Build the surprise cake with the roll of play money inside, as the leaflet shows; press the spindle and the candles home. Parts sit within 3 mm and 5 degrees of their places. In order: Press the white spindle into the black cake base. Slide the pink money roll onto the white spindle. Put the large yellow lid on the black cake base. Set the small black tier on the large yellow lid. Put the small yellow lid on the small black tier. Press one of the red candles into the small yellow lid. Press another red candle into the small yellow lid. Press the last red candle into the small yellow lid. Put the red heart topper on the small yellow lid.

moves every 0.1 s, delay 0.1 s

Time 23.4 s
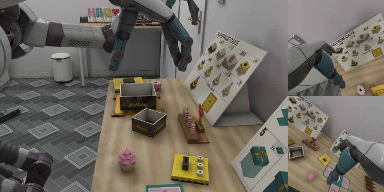C524 R503543378500600500599500514119t521486652i530630654m506630655e398511292 L540541528500600500401500486119t521513652i530370654m506370654e460570580

hold
R501501502500499500500t500503501i500497501m500496500
R502503505500498500500t500507501i500493501m500493500
R505505511500497500500t500510501i500490501m500490500
R507508517500494500500t500510500i500490500m500490500
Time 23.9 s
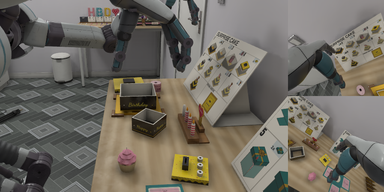C524 R504544380500600500599500516111t521492653i530623655m506625654e399510293 L540541528500600500401500486119t521513652i530370654m506370654e460570580

R510511523500492500500t500510500i500491500m500490500
R512513527500491500500t500510500i500491500m500490500
R514514529501490500500t500511500i500490500m500489500
R514514529501490499500t500511500i500490500m500489500
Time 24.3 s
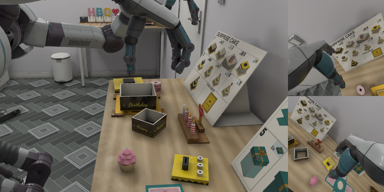C524 R508548390499600499596501527085t521505653i530611655m506611654e403500297 L540541528500600500401500486119t521513652i530370654m506370654e460570580

R514514529501490499500t500511500i500490500m500489500
R514515529501490499500t500510500i500490500m500489500
R514515529501490500500t500510500i500489500m500489500
R514515528501489500500t500509500i500489500m500489500
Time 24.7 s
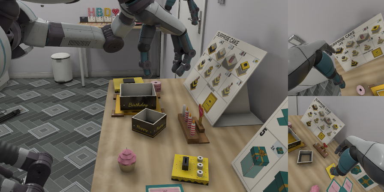C524 R514554402500600499591501541058t521519653i530597655m506597655e413491304 L540541528500600500401500486119t521513652i530370654m506370654e460570580

R514515528501489499500t500509500i500489500m500490500
R513515529501490499500t500509500i500494500m500495500
R512514529501490500500t500499500i500498500m500499500
R513514529501490500500t500504499i500494499m500497499
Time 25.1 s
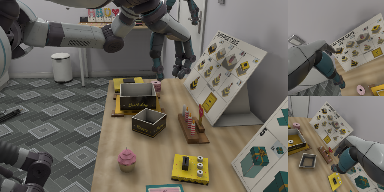C524 R519561414500600499584501554036t521529653i530586655m506586655e424485312 L540541528500600500401500486119t521513652i530370654m506370654e460570580

R514514529501490499500t500501500i500498500m500498500
R515514529501490499500t500504500i500499500m500498500
R514514529501490500500t500506499i500496499m500498500
R514515528501490500500t501515496i500490497m500495498
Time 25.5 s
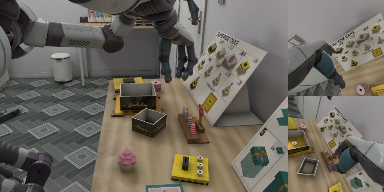C524 R525567426500600499575501566032t522531653i530583655m506584654e437483320 L540541528500600500401500486119t521513652i530370654m506370654e460570580

R514515529501489499500t500499500i500501500m499500500
R514515529501489499500t500495502m500501501
R514514529501490500500m500502501
R513515528501491500500
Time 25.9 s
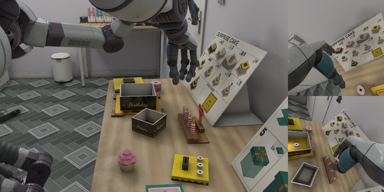C524 R531573438500600499564501577028t522533653i530582654m506583654e449485329 L540541528500600500401500486119t521513652i530370654m506370654e460570580

R512517525501491500500
R510519521501493499500
R507524515501495499500
R504529508500497500500
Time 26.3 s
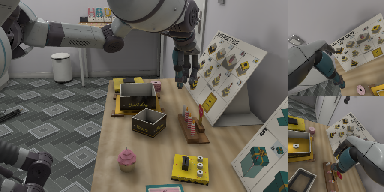C524 R536580449500600500555500584030t522532654i530583654m506583654e460490336 L540541528500600500401500486119t521513652i530370654m506370654e460570580

R502530503
R500528501
R499522500
R500515500
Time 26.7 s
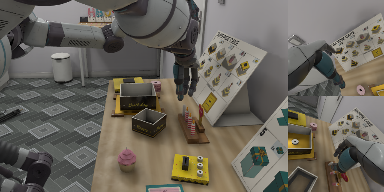C524 R536592450499600499553501585030t522532654i530583654m506583654e466494340 L540541528500600500401500486119t521513652i530370654m506370654e460570580

R500507500
hold
hold
R500501500
R500502500
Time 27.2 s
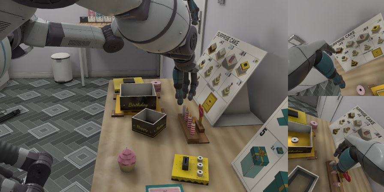C524 R536595450500600500553500585030t522532654i530583654m506583654e467495340 L540541528500600500401500486119t521513652i530370654m506370654e460570580

R500504500
R500507500
R500511500
R500514500e505510499
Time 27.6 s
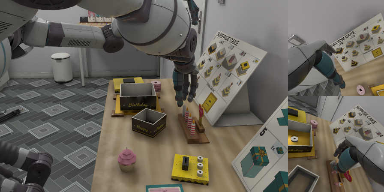C524 R536597450500600500553501585030t522532654i530583654m506583654e467495340 L540541528500600500401500486119t521513652i530370654m506370654e460570580

R501516500e505517494
R501516500
R501513500
R500508500
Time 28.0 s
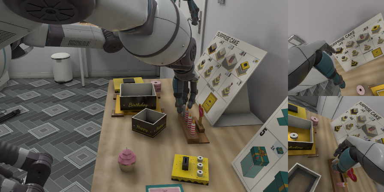C524 R537604450499600500553501585030t522532654i530583654m506583654e470501340 L540541528500600500401500486119t521513652i530370654m506370654e460570580

R500505500
hold
hold
hold
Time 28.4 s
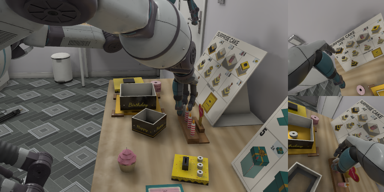C524 R537606450500600500553501585030t522532654i530583654m506583654e470501340 L540541528500600500401500486119t521513652i530370654m506370654e460570580

R500500500t500506500i500497500m500497500
Rt500508500i500496500m500495500
Ri500495500
Rt500506499i500495500m500495500
Rt500505500i500495500m500495500
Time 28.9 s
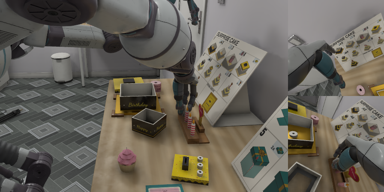C524 R537606450500600500553501585019t522539654i530579655m506579654e470501340 L540541528500600500401500486119t521513652i530370654m506370654e460570580

Rt500504500i500495500m500495500
Rt500504500i500495500m500495500
Rt499505500i500495500m500495500
Rt499505500i500495500m500495500
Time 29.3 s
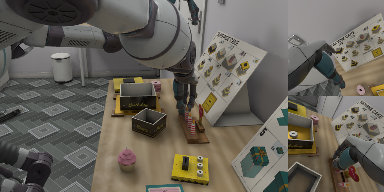C524 R537606450500600500553501585008t522544653i530573655m506573654e470501340 L540541528500600500401500486119t521513652i530370654m506370654e460570580

Rt500505500i500495500m500495500
Rt500504498i500497499m500498499
Rt501514495i500492497m501496498
Rt502522491i499487494m501494496
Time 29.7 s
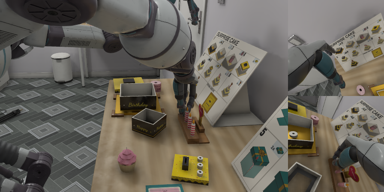C524 R537606450500600500553500585001t521547654i530568655m506569655e470501340 L540541528500600500401500486119t521513652i530370654m506370654e460570580

Rt503524491i499486494m501492496
Ri499486494
Rt502519492i500488495
Rt501515494i500491496m500494497
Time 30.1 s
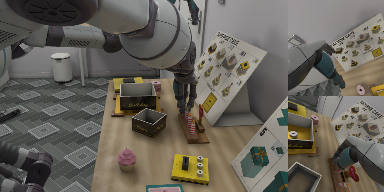C524 R537606450500600500553500585000t522551652i530566654m506570655e470501340 L540541528500600500401500486119t521513652i530370654m506370654e460570580

hold
Rt501513495i499494498
Rt501511496i499496498m501494497
Rt500502499i499502500m501499499
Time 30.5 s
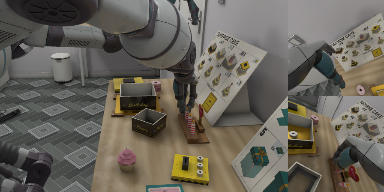C524 R537606450500600500553500585000t522552652i530564653m505571655e470501340 L540541528500600500401500486119t521513652i530370654m506370654e460570580

Rt500492501i500509501m501504499
Rt500488501i500511501m501505499
Ri500511502
Ri500509502m500501500
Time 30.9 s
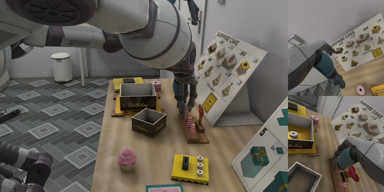C524 R537606450500600500553501585007t522545653i530570653m506576655e470501340 L540541528500600500401500486119t521513652i530370654m506370654e460570580

Ri499507502
Ri499506501
Rm501498499
hold
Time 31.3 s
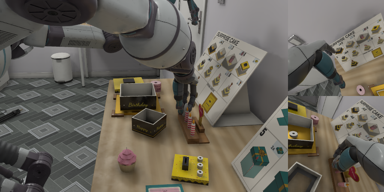C524 R537606450500600500553501585017t522540653i530578655m505578655e470501340 L540541528500600500401500486119t521513652i530370654m506370654e460570580

Ri499501500m501498499
R499499500
R498499500i500498500
Ri500497500
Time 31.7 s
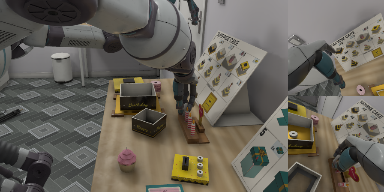C524 R536606450500600500553501585018t522540653i530581655m506576654e470501340 L540541528500600500401500486119t521513652i530370654m506370654e460570580

Ri500496500m501500501
Ri500496499
Ri499496499m500501501
Ri499496499
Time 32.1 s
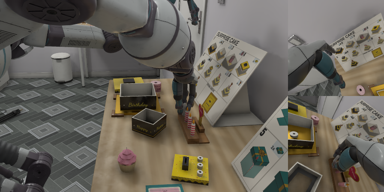C524 R536605450500600500553500585016t522540653i530579655m506575654e470501340 L540541528500600500401500486119t521513652i530370654m506370654e460570580

Rm500502501
hold
Ri501501500
Ri501500500m499499500
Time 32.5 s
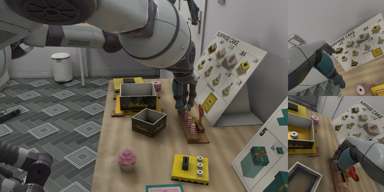C524 R536605450500600500553500585015t522540653i529575654m506576655e470501340 L540541528500600500401500486119t521513652i530370654m506370654e460570580

Rt500503500i500496500m499495499
Rt500504500m500494499
Rt500504500i500495500m500495500
Rt500504500i500495500m500496500
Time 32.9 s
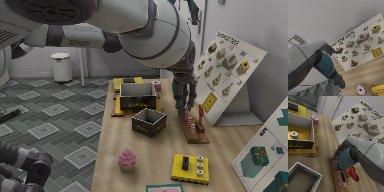C524 R536605450500600500553500585010t522542653i530572655m506572654e470501340 L540541528500600500401500486119t521513652i530370654m506370654e460570580

Rt499504500i500495500m500495500
Rt499504500i500495500m500495500
Rt500501499i500499499m500500499
Rt500505498i500498498m500499498
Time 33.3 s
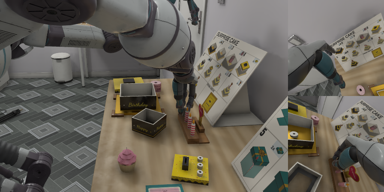C524 R536605450500600500553500585001t522545653i530566655m506568655e470501340 L540541528500600500401500486119t521513652i530370654m506370654e460570580

Rt500507497i500497498m501498498
Rt500506498
Rm500496499
hold
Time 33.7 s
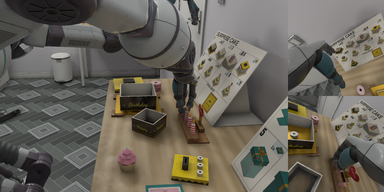C524 R536605450500600500553500585000t522548652i530564653m506569654e470501340 L540541528500600500401500486119t521513652i530370654m506370654e460570580

Rm500496498
Ri500498499
hold
Rt499505499
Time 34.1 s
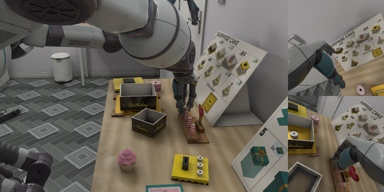C524 R536605450500600500553500585000t523548652i530564653m506569654e470501340 L540541528500600500401500486119t521513652i530370654m506370654e460570580

hold
R500500501
R500500502
R500500503m501496498
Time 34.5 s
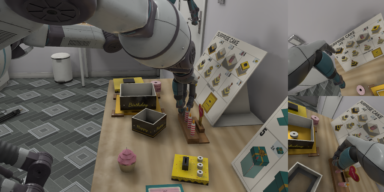C524 R536605450500600500553500585000t522548652i530564653m506569654e470501340 L540541528500600500401500486119t521513652i530370654m506370654e460570580

R500500503
R499500503
hold
R499500502
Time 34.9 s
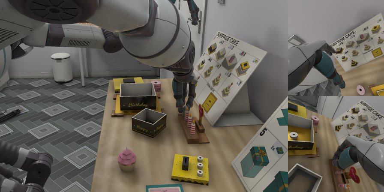C524 R536605451499600500553501585000t522548653i530564653m506569654e471500341 L540541528500600500401500486119t521513652i530370654m506370654e460570580

R500500502
R500500502
hold
R500500501
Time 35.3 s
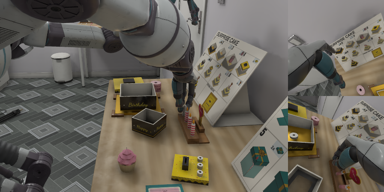C524 R536605452500600500553501585000t522548653i530564653m506569654e471500342 L540541528500600500401500486119t521513652i530370654m506370654e460570580

hold
hold
Rt499503499i500498500m500497499
Rt500502500i500499500m500499500
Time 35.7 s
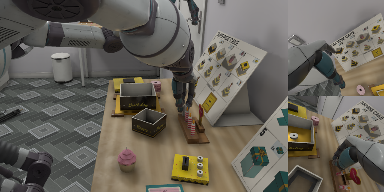C524 R536605452500600500553501585000t522548653i530564653m506569654e471500342 L540541528500600500401500486119t521513652i530370654m506370654e460570580

Rt500499500i500500499m500501500
Ri500501500
hold
Rt500499500i500502500m500501500
